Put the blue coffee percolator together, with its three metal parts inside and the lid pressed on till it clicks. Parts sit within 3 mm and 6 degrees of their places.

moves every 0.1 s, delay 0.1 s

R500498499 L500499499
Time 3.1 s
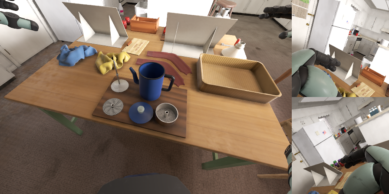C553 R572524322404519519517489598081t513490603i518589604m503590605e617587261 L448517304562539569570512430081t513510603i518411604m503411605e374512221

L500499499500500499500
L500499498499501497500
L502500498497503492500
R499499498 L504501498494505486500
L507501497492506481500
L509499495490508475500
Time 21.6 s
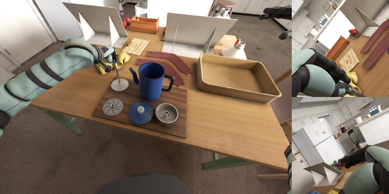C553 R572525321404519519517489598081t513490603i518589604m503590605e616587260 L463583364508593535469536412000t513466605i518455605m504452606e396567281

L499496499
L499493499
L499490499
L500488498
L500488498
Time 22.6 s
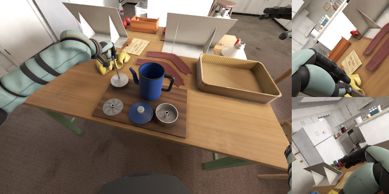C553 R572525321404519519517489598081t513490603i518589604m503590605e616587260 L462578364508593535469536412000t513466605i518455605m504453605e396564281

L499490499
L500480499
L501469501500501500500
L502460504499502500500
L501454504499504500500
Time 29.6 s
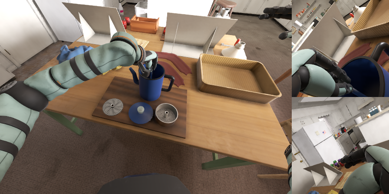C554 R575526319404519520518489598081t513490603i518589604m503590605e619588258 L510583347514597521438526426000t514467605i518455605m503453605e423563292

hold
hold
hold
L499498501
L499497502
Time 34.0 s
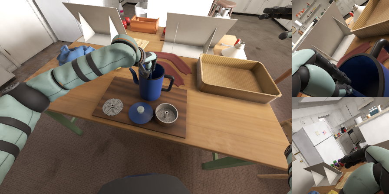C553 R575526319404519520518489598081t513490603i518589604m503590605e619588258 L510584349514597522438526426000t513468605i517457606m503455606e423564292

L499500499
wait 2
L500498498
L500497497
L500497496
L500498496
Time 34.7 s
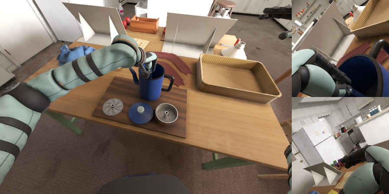C553 R575526319404519520518489598081t513490603i518589604m503590605e619588258 L511584348514597521438525426000t513468605i517457606m503455606e423564292

L500499497
L499501498
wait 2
Lt501497499i500502499
Lt500499500i500501500m500501500
Lt500501500i500499500m500499500
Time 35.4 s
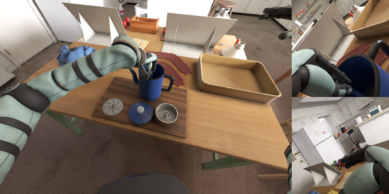C553 R575526319404519520518489598081t513490603i518589604m503590605e619588258 L511584348514597522438526426000t513468605i517458605m503455606e423564292

Lt500502500i500497501
Lt500502500i500496501m500498500
Lt500503500i500495501m500497500
Lt500505500i500491500m500494499
Lt500509500i500486500m500491499
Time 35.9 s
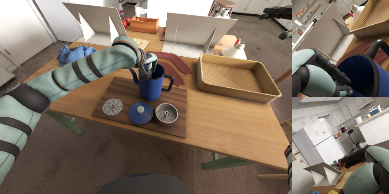C553 R575526319404519520518489598081t513490603i518589604m503590605e619588258 L511585348514597521438525426004t512471605i517457606m503452606e423564292

Lt500506500i500486500m501493499
Li500493500
Li500498500
Li500501499
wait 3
L499489499t500502500i500497500m500498500
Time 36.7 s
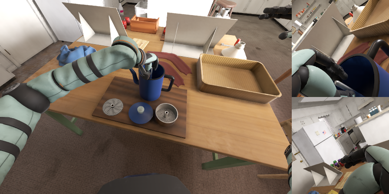C553 R575526319404519520518489598081t513490603i518589604m503590605e619588258 L511585348514597521438526426021t512478605i517444605m504444605e423564292

L500478498t500508500i500492500m500492500
L502469492500501500500t500510500i500489500m500490500
L506464485
L512473471500503500500
L518486458500505500500
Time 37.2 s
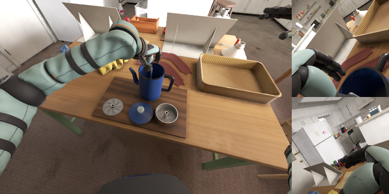C554 R575526319404519520518489598081t513490603i518589604m503590605e619588258 L513571343514597521437526427040t512487605i517434605m504434605e424556293

L520495453500506500500
L521501453500506500500
L520512456499505500500
L518524460499505500500
L513535468499506499500
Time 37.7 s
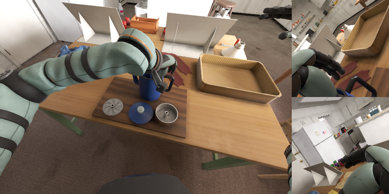C553 R575526319404519520518489598081t513490603i518589604m503590605e619588258 L524574319516597520430526433042t512488605i517433605m504434605e429558294

L509542477500506499500
L505546486500506500500
L502548492500505500500
L500543496500503500500
L499535498500502500500
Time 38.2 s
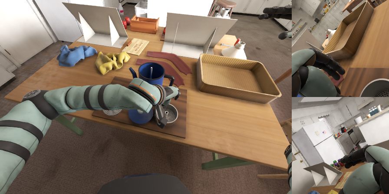C553 R575526319404519520518489598081t513490603i518589604m503590605e619588258 L528596310519597518424526440042t512488605i517433605m504434605e429573291

L499525498
L499516499
L500507499
hold
hold
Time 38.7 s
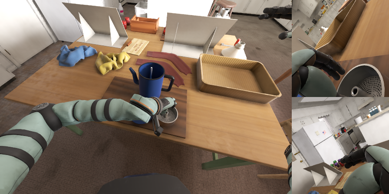C553 R575526319404519520518489598081t513490603i518589604m503590605e619588258 L528609310519597518423526442042t512488605i517433605m504434605e428582287

hold
L498503499t500493500i500505500m500505500
L498508499t500487500i500511500m500511500
L499510500t500486500i500512500m500512500
L499510499t500488500i500512500m500512500
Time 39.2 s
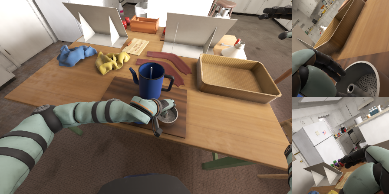C553 R575526319404519520518489598081t513490603i518589604m503590605e619588258 L528612310519597518423526441028t512480605i517440605m504440605e427583286

L499509499t500495500i500506500m500505500
L499506499t500496500i500505500m500505500
L499503499t501497499i500501500m500500499
L499501499t501492497i500504498m500501499
Lt502488496i500507498m500502499
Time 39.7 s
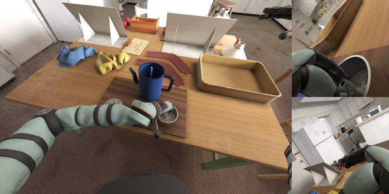C553 R575526319404519520518489598081t513490603i518589604m503590605e619588258 L528616310519597518423526441012t512472605i517447606m504449605e427586285

Li500508497m500503499
Lm500504499
Lt501490497i499509497
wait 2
L499490499
L499481500
L496470504500499500500
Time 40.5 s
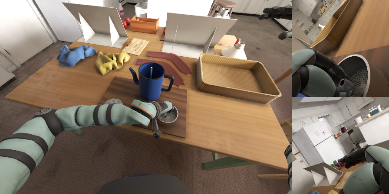C553 R575526319404519520518489598081t513490603i518589604m503590605e619588258 L528613310519597518423526441009t512471604i517448605m503450605e427584286

L493460508500498500500
L493453508499497501500e499467514
L495450506499496501500e502463515
L497449503499495501500e505462513
L498448501499495501500
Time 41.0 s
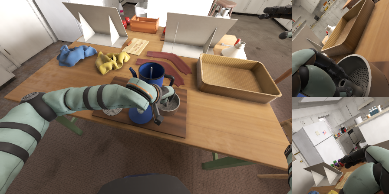C554 R575526319404519520518489598081t513490603i518589604m503590605e619588258 L525591314517597518426524437009t512471604i517448605m503450605e428566293

L498448503499495501500
L496450507499495501500
L491458517499496501500
L486468527499496501500
L482481536499495501500
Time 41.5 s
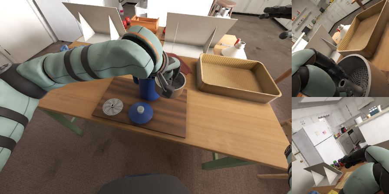C554 R575525319404519520518489598081t513490603i518589604m503590605e619588258 L523567319514598517431522431009t512471604i517448605m503450605e429550295

L480491542500495500500
L480498542500495500500
L481503538500496501500
L485507531
L488509523
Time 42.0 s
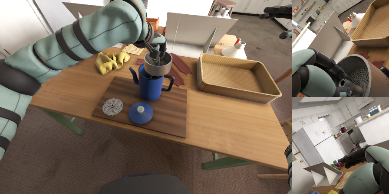C553 R572524321404519519517489598081t513490603i518589604m503590605e616587260 L509563344510598516438519424009t512471604i517448605m503450605e423548296

L492509514
L496508506
L498505501
hold
hold
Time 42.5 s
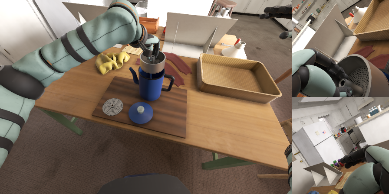C553 R572524321404519519517489598081t513490603i518589604m503590605e616587260 L507567350510598516438519424009t512471604i517448605m503450605e423551295

hold
hold
L499499498500499501500
L499500498
L499500498499500501500
L499500498
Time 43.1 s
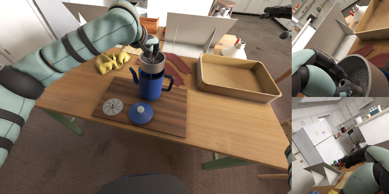C553 R572524321404519519517489598081t513490603i518589604m503590605e616587260 L506568350509598516438518424009t512471604i517448605m503450605e423551296

L499501499
L499503499
L499504498
L499505498
L499505499
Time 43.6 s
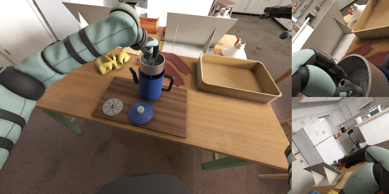C554 R575525319404519520518489598081t513490603i518589604m503590605e619588258 L510571348509598515438517424009t512471604i517448605m503450605e426553294

L499505499
L499506499
L499508498
L499510498
L499514499
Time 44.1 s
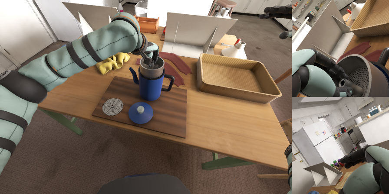C554 R575525319404519520518489598081t513490603i518589604m503590605e619588258 L510575348509598515438517424009t512471604i517448605m503450605e426556294

L499519499
L499521499
L499520499
L499517499
L500513498
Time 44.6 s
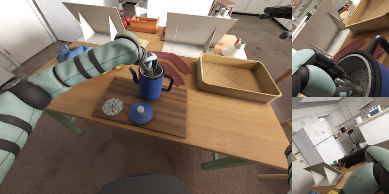C554 R575525319404519520518489598081t513490603i518589604m503590605e619588258 L510586348509598515437517424009t512471604i517448605m503450605e425562293

L499509498
L499505499
L499502499
hold
hold
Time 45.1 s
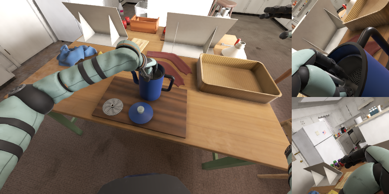C554 R575525319404519520518489598081t513490603i518589604m503590605e619588258 L510592348509598515437517424009t512471604i517448605m503450605e425566292

Lt502492498i500507498m500501500
Lt501497499i500502499
Lt500501500i500499500m500499500
Lt500501500i500498500m500499500
Lt500502500i500498500m500498500
Lt500502500i500498500m500497500
Lt500504500i500496500m500496500
Lt500504500i500497500
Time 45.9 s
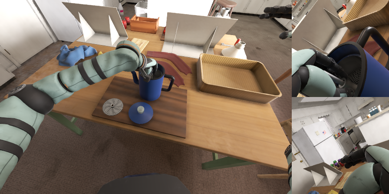C554 R575525319404519520518489598081t513490603i518589604m503590605e619588258 L510592348509598515437517424016t512474604i518444605m503446605e425566292

Lt500504500i500499500m500497500
hold
hold
Lt501501500
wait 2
L499488499t500506500i500495500m500494500
L499478499t500511500i500489500m500489500
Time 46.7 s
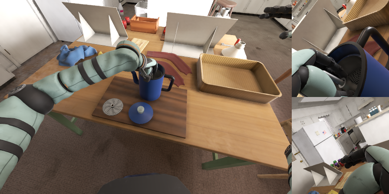C554 R575525319404519520518489598081t513490603i518589604m503590605e619588258 L510591348509598515437517424022t513478604i518443605m503443605e425565292

L499470498
L498464498
L491462494501500500500
L482464490503498499500
L470475484505496498500
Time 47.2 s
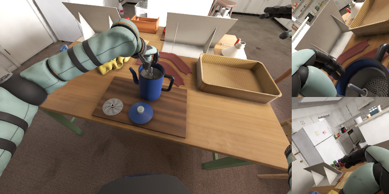C554 R575525319404519520518489598081t513490603i518589604m503590605e619588258 L507574347509598517438519424043t513489604i518433605m503433605e422555293

L460488479506495497500
L456496477506495497500
L456500476505495498500
L457502477503494498500
L458505478500494499500
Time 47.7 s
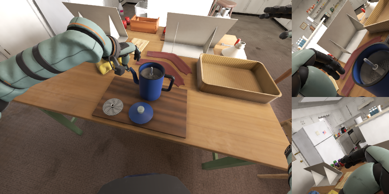C553 R572524321404519519517489598081t513490603i518589604m503590605e617587260 L483568338512595529447530421044t513489604i518432605m503433605e395555282

L459512479498494500500
L462520480497494500500
L468529483494494501500
L474536488492495502500
L482541492490494502500
